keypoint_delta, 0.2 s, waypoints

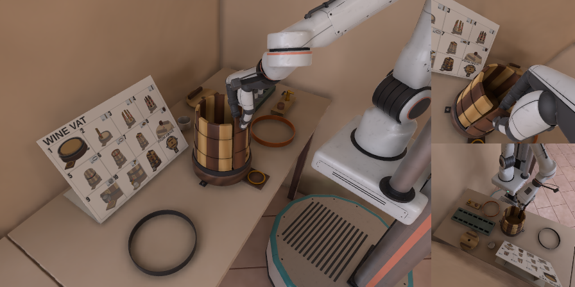R 70 511 647, 1 100 -2, -45 2 89, 0, tips 22 52 177, 24 79 178, 9 64 89, -14 61 79, -31 59 72. Camera 1533, 0 68 73, 100 0 0

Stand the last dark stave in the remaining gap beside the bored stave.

R498503502500499501500499501t502515495i502485495m500499500r500500500l501500500
